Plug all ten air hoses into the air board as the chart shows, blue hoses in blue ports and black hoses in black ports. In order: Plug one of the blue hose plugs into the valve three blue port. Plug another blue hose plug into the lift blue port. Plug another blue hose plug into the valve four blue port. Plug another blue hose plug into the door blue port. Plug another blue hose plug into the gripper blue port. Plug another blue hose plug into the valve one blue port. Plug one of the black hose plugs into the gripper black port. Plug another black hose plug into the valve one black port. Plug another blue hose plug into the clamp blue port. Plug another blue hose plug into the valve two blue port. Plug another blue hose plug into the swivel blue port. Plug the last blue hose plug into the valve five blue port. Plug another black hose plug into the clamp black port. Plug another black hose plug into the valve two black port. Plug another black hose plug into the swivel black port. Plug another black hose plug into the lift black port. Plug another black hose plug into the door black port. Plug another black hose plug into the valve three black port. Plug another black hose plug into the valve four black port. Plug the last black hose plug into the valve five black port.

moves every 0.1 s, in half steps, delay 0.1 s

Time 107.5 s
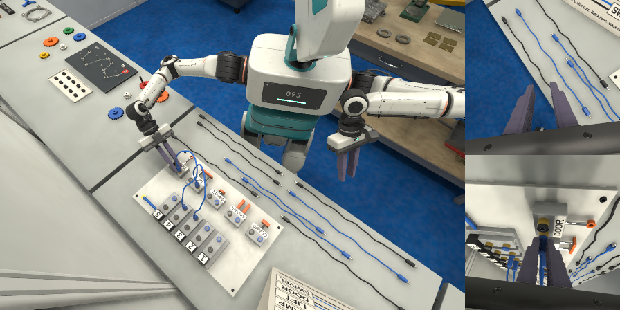C561 R449717357548571448574499567026e437681463 L599684332519588457408501460029e659613351

hold
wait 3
R496490505
R492480507497502501500
R489474514
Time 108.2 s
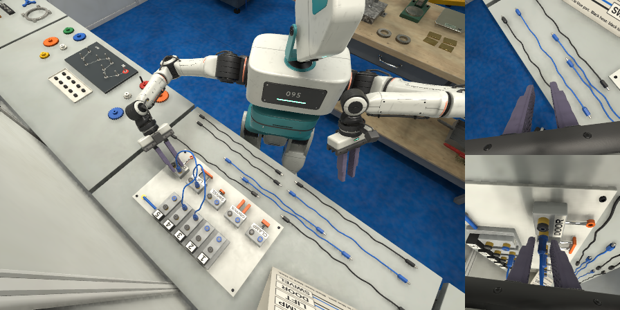C561 R448716357548571448574499567028e437681464 L599684332519588457408501460029e659613351

R488468521e506506505
R490458524
R494448526
R497448525e501500503
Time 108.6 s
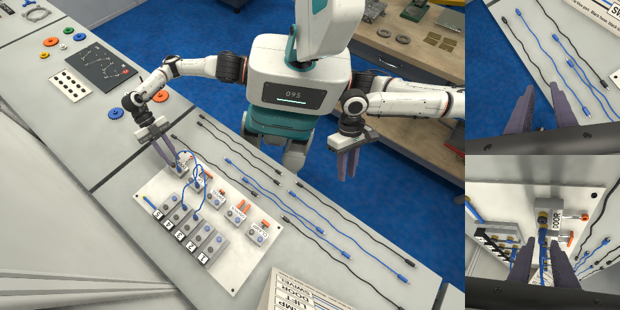C561 R446708361547570446575500566028e439681466 L599684332519588457408501460029e659613351

R501452521
R500466513
R499478506
R499490502
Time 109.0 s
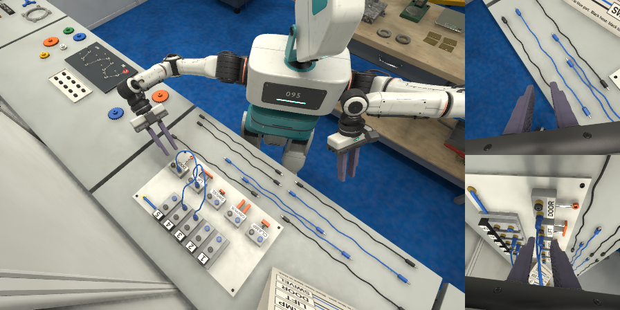C561 R445698366547570446575500566028e439681466 L599684332519588457408501460029e659613351

hold
hold
L489500504503500504500
L475502506506498505503
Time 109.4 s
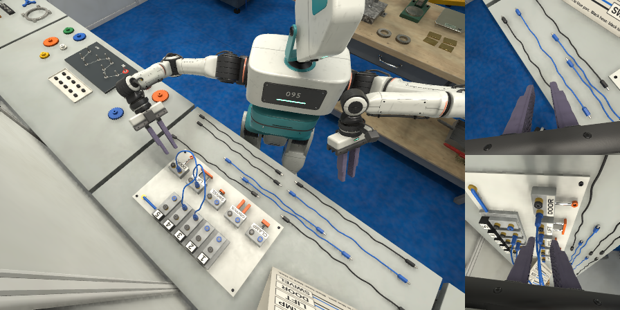C561 R445697366547570447575500566028e439680466 L598684332519588457408500460029e659613351

L452504508511496510500
L431504509515494516500
L419504512519492520495
L411506514523490522500e456498476
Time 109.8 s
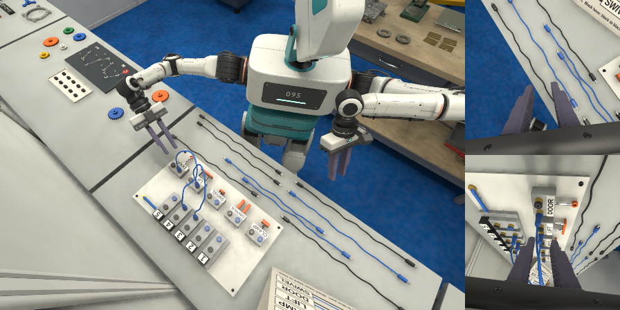C561 R445697366547570447575500566028e439680466 L588684333514592464410497457032e653613347

L407510517524490523500
L407516517524490523500
L409520518524490523500
L411524519527490522500
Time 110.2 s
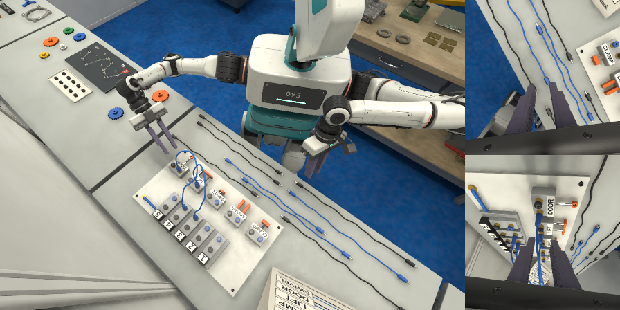C561 R445697366547570447575500566028e439680466 L568686337500598482415491449026e643614341

L415526519527490522500e466528474
L420526519527490522497
L428528516528490520500
L433530514529490518500
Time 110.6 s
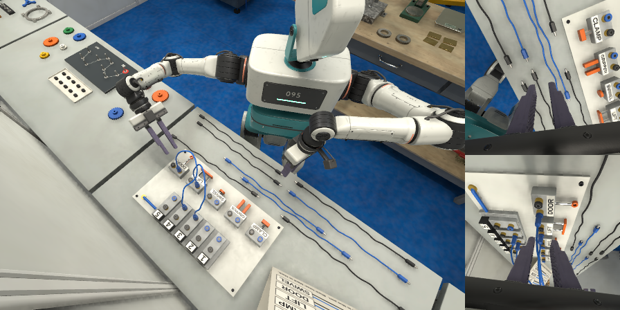C561 R445697366547570447575500566028e439680466 L549692341485599502421490440023e634620335

L436532513529488518500
L438534514529488518500
L442538514528490516500
L444540515528492516500
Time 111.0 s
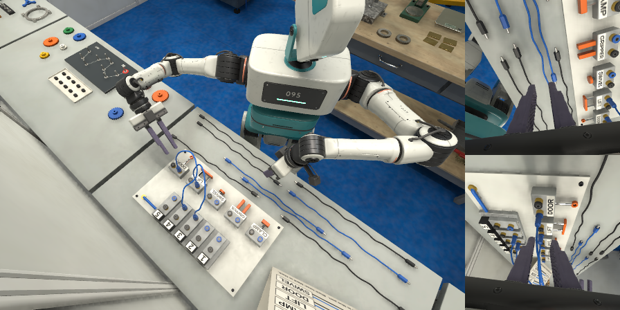C561 R445697366547570447575500566028e439680466 L533700345470592525428495431023e628635329

L451540514530490517500
L458540513531490515500
L466542510531492513500e494566495
Re500506496 L471542510531492513500
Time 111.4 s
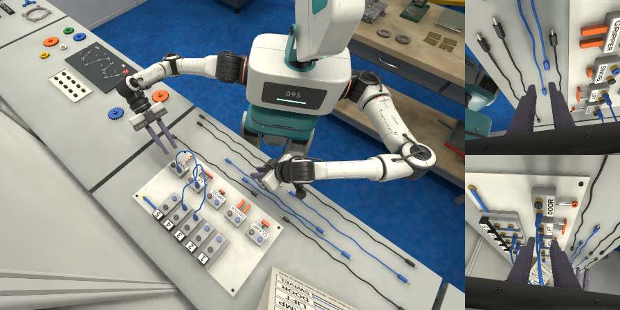C561 R445697366547570447575500566028e439680466 L524708348459582540433503426023e626647327

L475540510530492512500
L480540508526494510500
L485536504519496507500
L490534502512498503500
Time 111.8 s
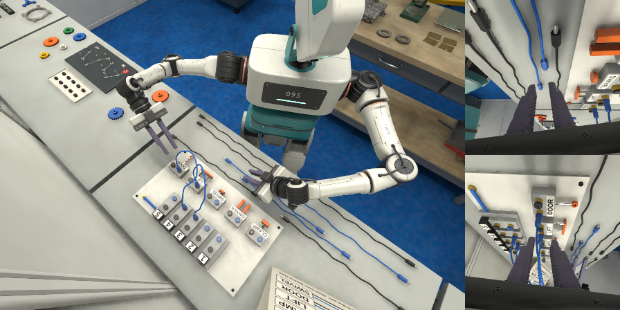C561 R445697366547570447575500566028e439681466 L518717350450567555436514425023e625662327

L497526501505498503500
L501518498
L501508498
hold
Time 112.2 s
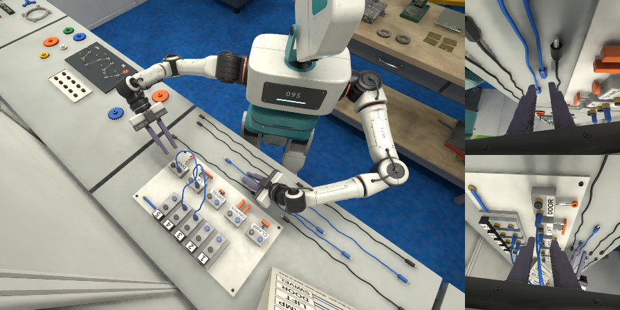C561 R445697366547570447575500566028e439681466 L517723350448562558436517425023e624668328

hold
hold
L499504502
L496508503
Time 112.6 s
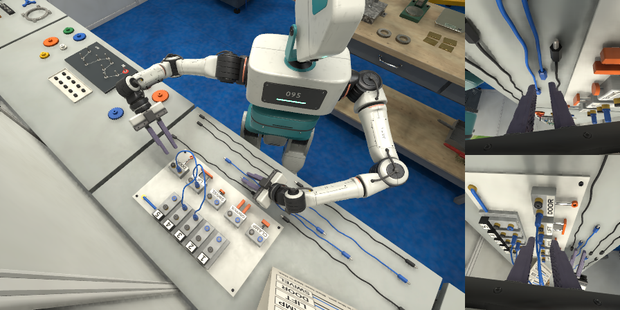C561 R445697366547570447575500566028e439681466 L517723350448563558436517425023e624668328

L494514504
L494518504
L494520504
L496518505
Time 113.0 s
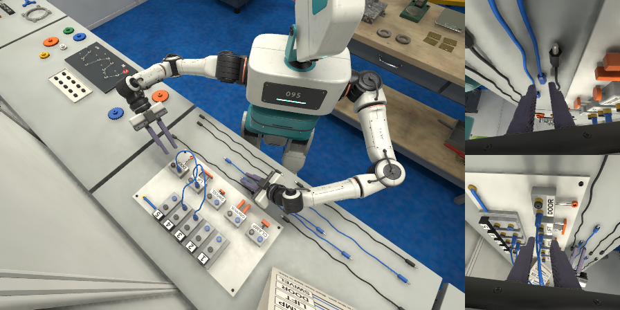C561 R445697366547570447575500566028e439681466 L515726351448563558436517425023e623670329

L498516504
L501514503
L501510503
L500506500
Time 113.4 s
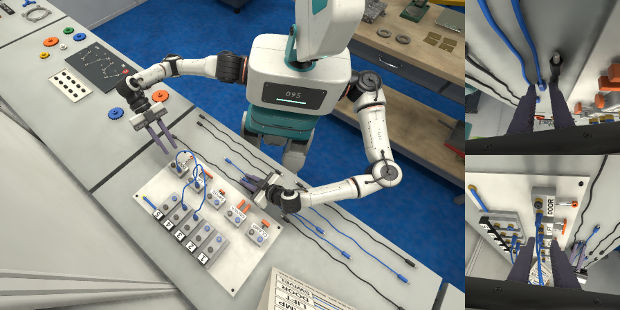C561 R445697366547570447575500566028e439681466 L515729351448563558436517425023e622672329

hold
hold
L500506500499500497477
hold
hold
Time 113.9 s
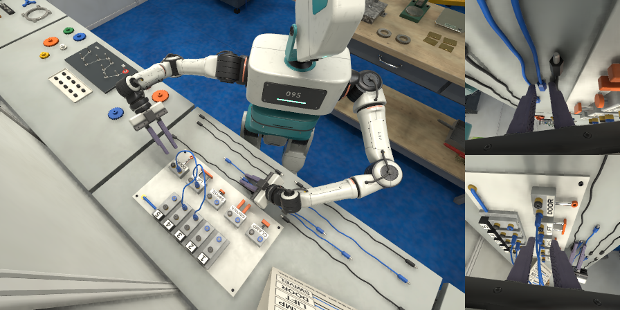C561 R445697366547570447575500566028e439681466 L515729351448563558436517425023e622672329

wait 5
L501502503
L500500504
L501496503
L499494502
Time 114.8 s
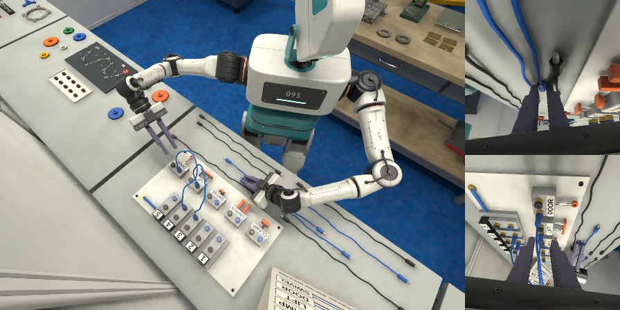C561 R445697366547570447575500566028e439681466 L515730352449563558437517425014e622671329

L498492499
L500494500
hold
L501498498
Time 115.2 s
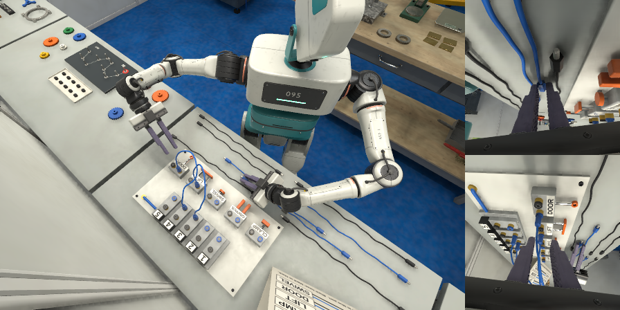C561 R445697366547570447575500566028e439681466 L515728352449563558437517425014e622671329

hold
hold
L500494500
L497484501497500501500
L495466502492502503500e502468492
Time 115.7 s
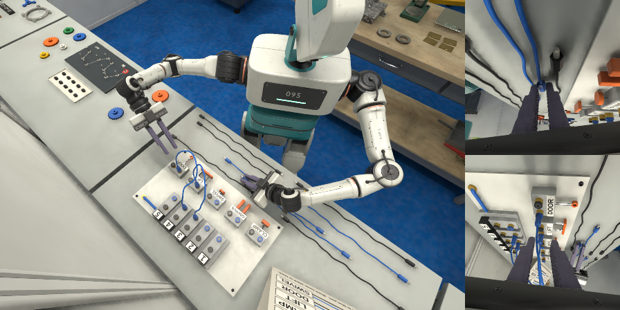C561 R445697366547570447575500566028e439681466 L515728351449563558437517425014e622670329

L493450501485504504500
L494438499476506504500
L493432497471508506500
L495436493469510505500
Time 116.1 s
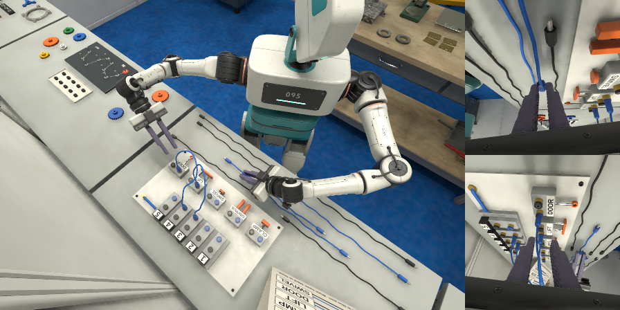C561 R445697366547570447575500566028e439681466 L514717351448568551434507425014e623661327

L495440491467510504500
L493444488467510504500
L490450484467512504500
L490456480466514501500
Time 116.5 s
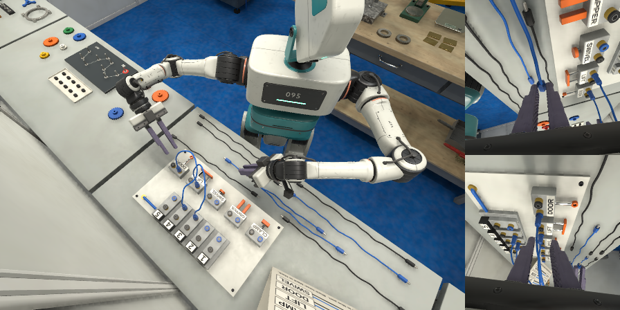C561 R445697366547570447575500566028e439681466 L512704349449578536429486431014e622647327

L489460477464512500500
L488464474465512499500
L489470472468512498500
L489474468468512498500e480454510
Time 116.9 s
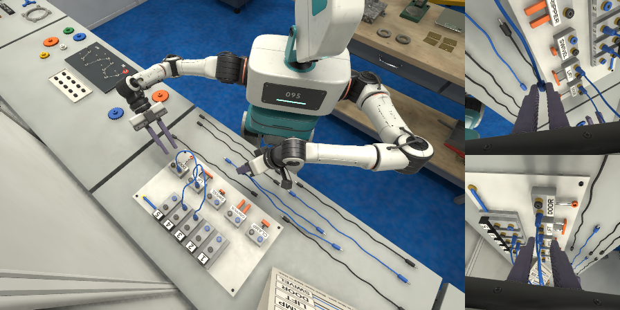C561 R445697366547570447575500566028e439681466 L510695344452585520423469445014e618635328

L490480466466514497500
L493484463465514494500
L495490464466514492500
L496492462468514493500
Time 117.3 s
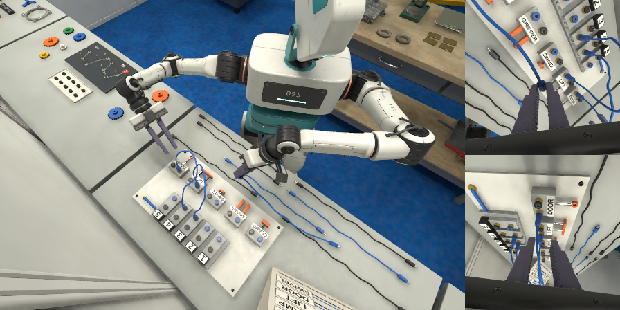C561 R445697366547570447575500566028e439681466 L508690336456590500416459465014e612625331

L496496462469514491500
L496502462468514489500
L498508463468514489500
L496512462469514487500
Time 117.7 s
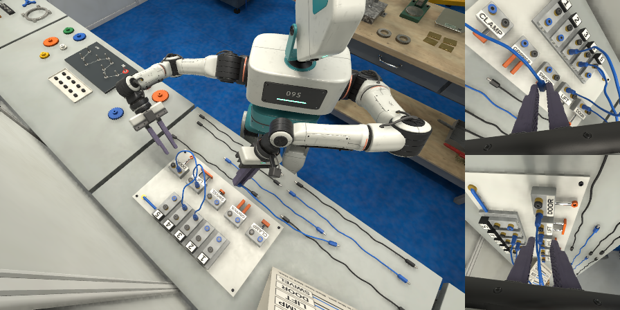C561 R445697366547570447575500566028e439681466 L507690328462591482410459485014e607621333

L496516462471514486500
L496520462469514485500
L498522463469514485500
L501526465470514483500
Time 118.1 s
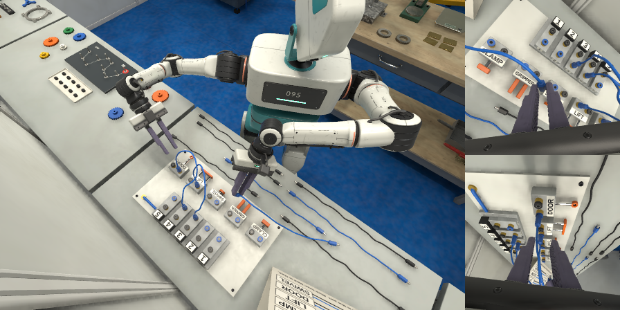C561 R445697366547570447575500566028e439681466 L506694319469588465405468504014e600619336

L501532465471514482500
L503534466472512480500
L506534470474512481500
L508538475476510482500
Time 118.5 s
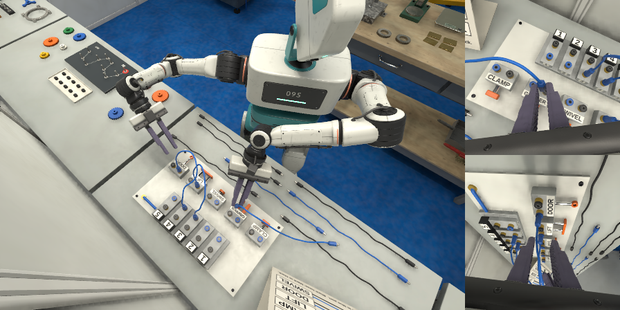C561 R445697366547570447575500566028e439681466 L507701312477583449403485519014e592619338

L506542478479508483500e462508515
L503542484484506488500
L502536492491504491500
L501526498495502496500
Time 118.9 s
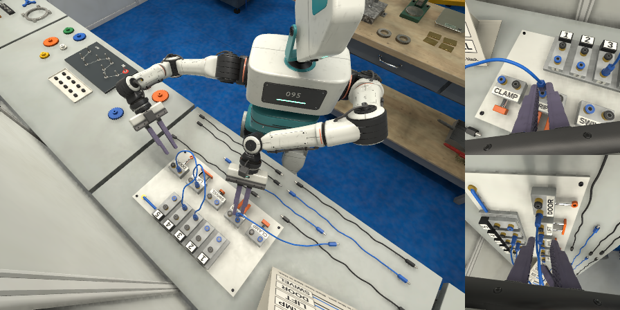C561 R445697366547570447575500566028e439681466 L508710307483577439403499526014e585622340

L500516500
hold
hold
L500500500
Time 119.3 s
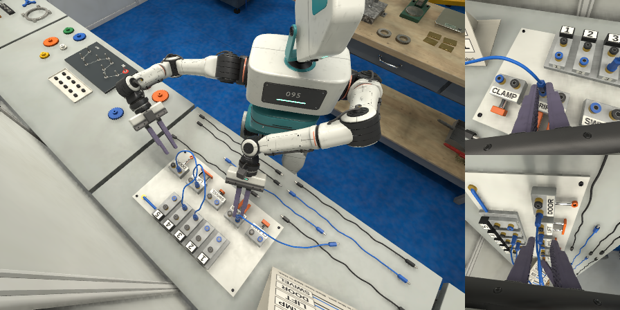C561 R445697366547570447575500566028e439681466 L508713307483577438404500526014e584623340

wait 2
L502504501
L502506501
L502508501
L502508501
L502506501
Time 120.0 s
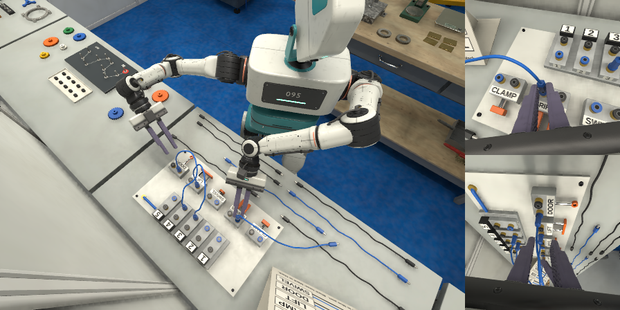C561 R445697366547570447575500566028e439681466 L508714307483577438404500526014e584624340

L500506500
L500506500
L499506497
L500506500
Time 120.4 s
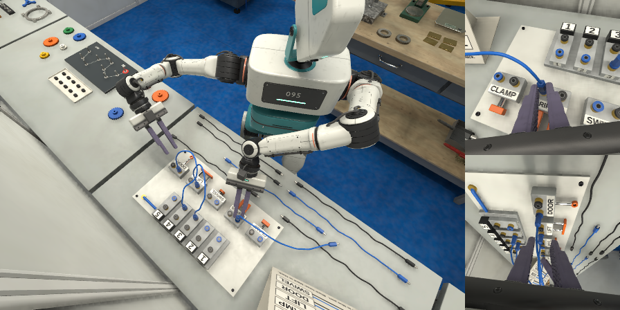C561 R445697366547570447575500566028e439681466 L508715307483577438404500526014e584625340

L500506500
L500506500
L500508500
L500510500
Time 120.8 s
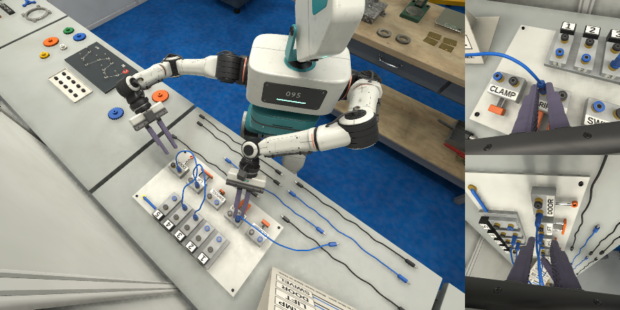C561 R445697366547570447575500566028e439681466 L508716307483577438404500526014e584625340

hold
L500506500
hold
hold
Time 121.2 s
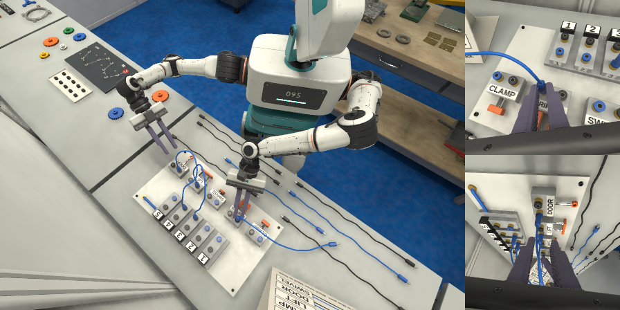C561 R445697366547570447575500566028e439681466 L508717307483577438404500526014e583626340

hold
L500506500
L499508502e503512493
L501510503
L501512503e508520488
L501514503
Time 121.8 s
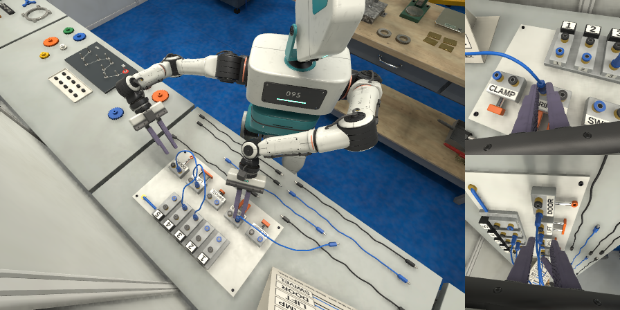C561 R445697366547570447575500566028e439681466 L508717307483576437404500526014e584628338

L502516501
L500516500
L500518500
L500518500
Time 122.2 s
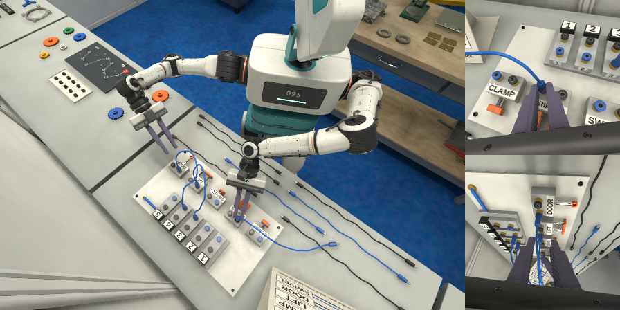C561 R445697366547570447575500566028e439681466 L508717307483576437404500526014e584629338

L500518500
L500516500
L500520500
L499522502
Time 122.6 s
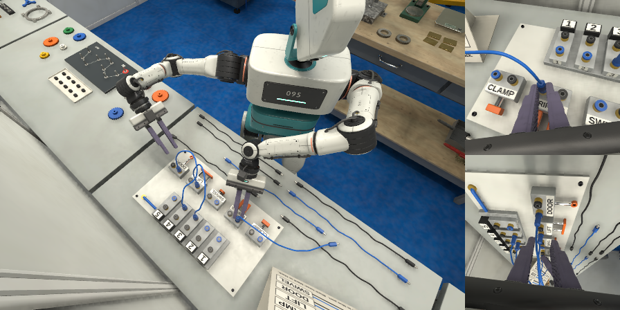C561 R445697366547570447575500566028e439681466 L508718307483576437404500526014e584629338

hold
L501524503
hold
hold
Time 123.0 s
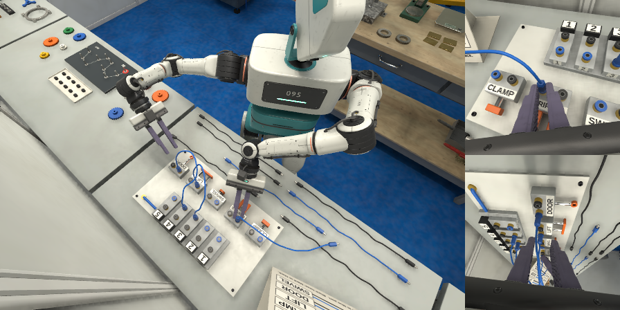C561 R445697366547570447575500566028e439681466 L508718307483575436403500526014e584630338

L501514503
L501506503
L501500503
L503496504
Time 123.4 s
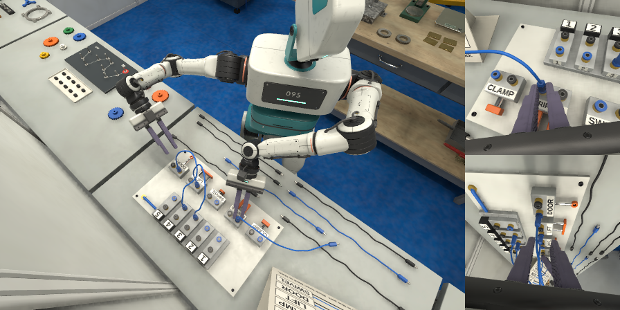C561 R445697366547570447575500566028e439681466 L508718307483576437404500526014e584629338

L503494504
hold
hold
L502498501
hold
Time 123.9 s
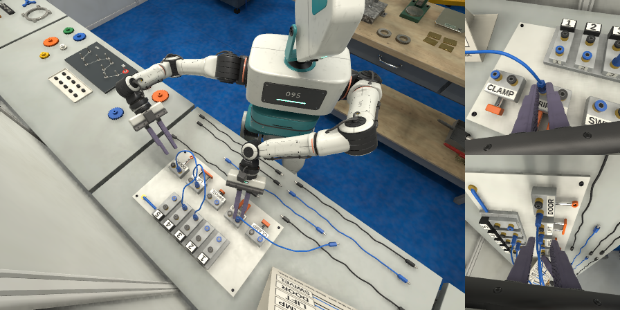C561 R445697366547570447575500566028e439681466 L508718307483577438404500527014e584629338

hold
hold
L500500500
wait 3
L500500500500500500514
hold
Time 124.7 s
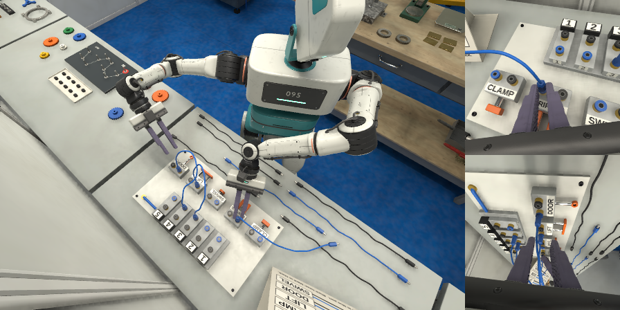C561 R445697366547570447575500566028e439681466 L508718307483577438404500526014e584629338

hold
hold
hold
hold
L503490504
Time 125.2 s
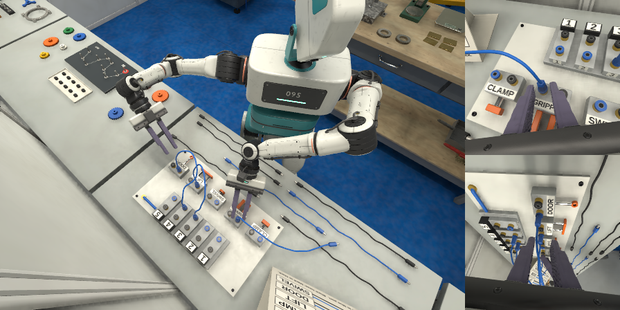C561 R445697366547570447575500566028e439681466 L508718307483577438404500526028e584629338

L506480510
L508468520502500501500
L508460529
L514458536506498505500
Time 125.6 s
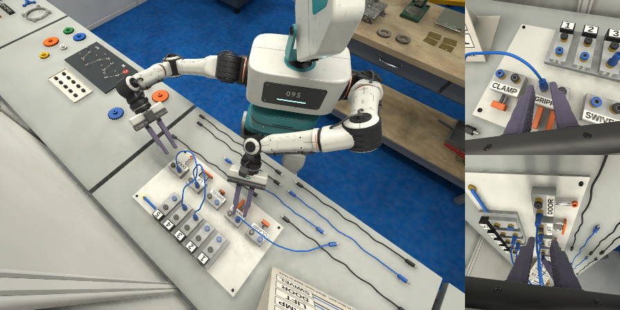C561 R445697366547570447575500566028e439681466 L510711311483577439404499527028e587624338

L521462539514494509500
L526470537520490514500
L529478536524488518500
L533482534526488519500
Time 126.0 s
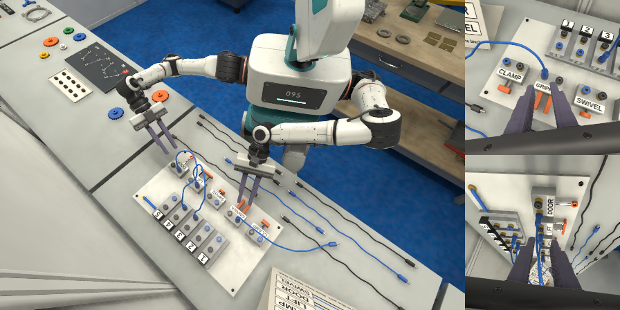C561 R445697366547570447575500566028e439681466 L514705319479582447403488521028e594620337

L535484533528486520500
L536486531529486518500
L536488531530486517500
L539486530531486515500
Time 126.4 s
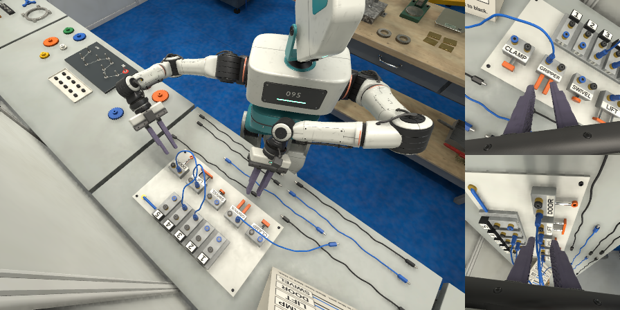C561 R445697366547570447575500566028e439681466 L523701327470588464405469504028e614621333

L544486528531486515500
L548488525531484513500
L548488525532484511500
L550488526532486511500
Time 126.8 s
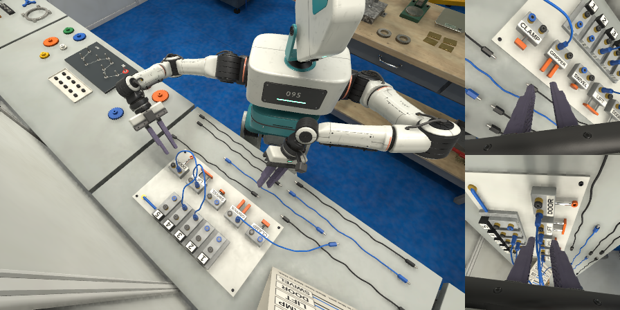C561 R445697366547570447575500566028e439681466 L532698332464591479409461487028e627624332

L552490525533486509500
L555492524534484508500e576522517
L555492524534484508500
L558494523532486507500
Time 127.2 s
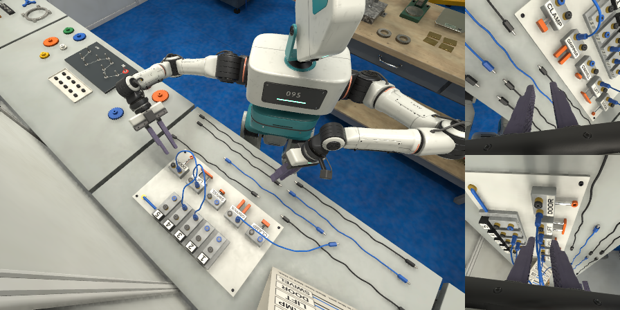C561 R445697366547570447575500566028e439681466 L545695338457590500416460464028e650631336

L559494520533486505500
L561496521535486501500
L562496519535486501500
L565500516535486501500
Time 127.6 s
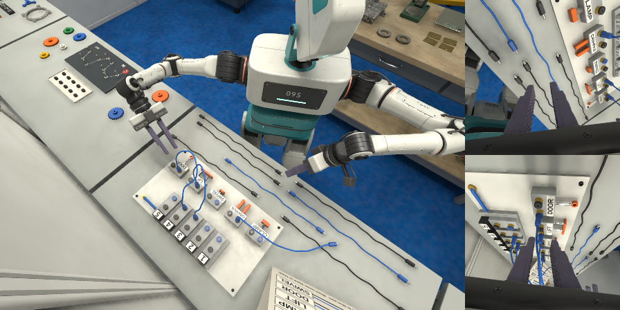C561 R445697366547570447575500566028e439681466 L557694342454587516421468447028e661636341

L567504513534486499500
L569504513535488497500
L571504514535488497500e542518542
L567504513533490496500
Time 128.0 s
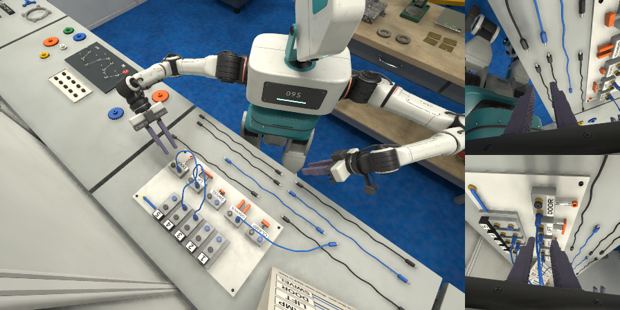C561 R445697366547570447575500566028e439681466 L572695346451581533428484433028e674643351

L560504509529492496500
L545506508521494497500
L530504506512496497500
L516502503506498496500
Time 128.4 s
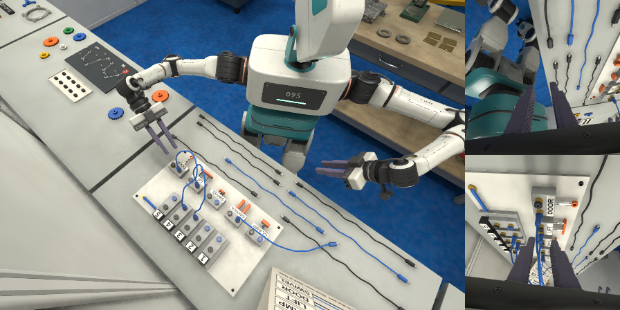C561 R445697366547570447575500566028e439681466 L584696348450574545432498427028e681647358

hold
hold
R499496506499496502500
R498492513496490505500
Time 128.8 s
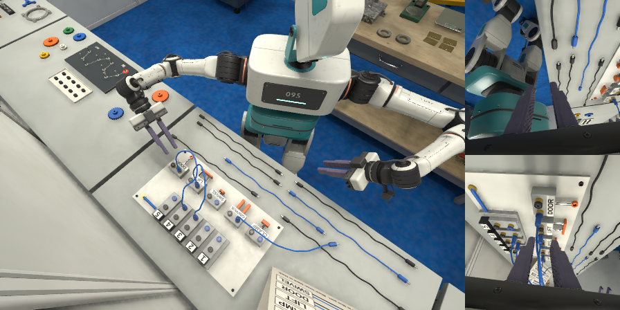C561 R445697366547570447575500566028e439681466 L585696348450574546432501426028e681647359

R503488517492484507500
R508486524490480511500
R515482529489474514500
R519480529486470515500
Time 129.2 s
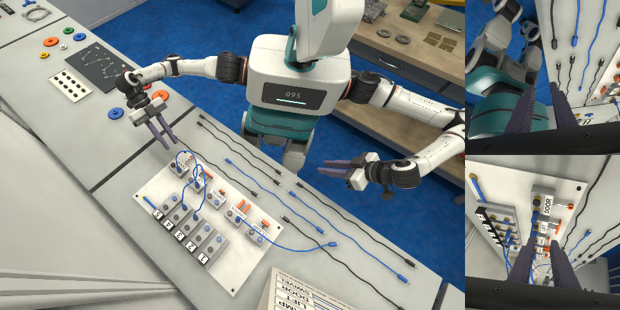C561 R446694371549570449565510575028e439682466 L585696348451574546432501426028e681647359

R524480525485470517500e507512499
R527482522486470515500e505504503
R530484517484470515500e502490510
R533486514485470513500
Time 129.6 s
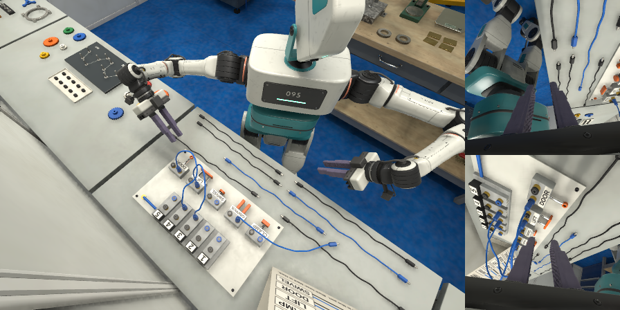C561 R453689377552571452541529587028e441682468 L585696348451574546432501426028e681647359

R539484512485470513500
R543482508484470515500
R545484504484470515500
R547488500483470512500e495506487
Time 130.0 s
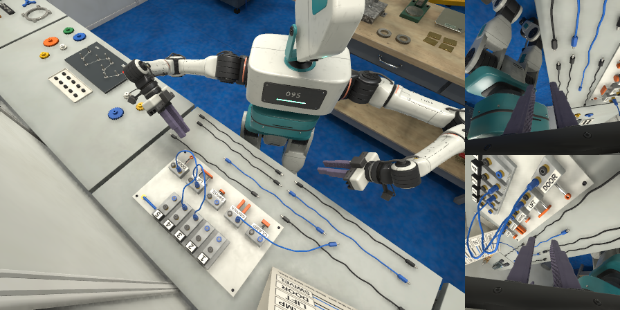C561 R461686379554571455520541589028e441682468 L585696348451574546432500426028e681647359

R551490496483470512500
R556492494483470512500
R557492492483472512500e490500484
R558492490483472512500
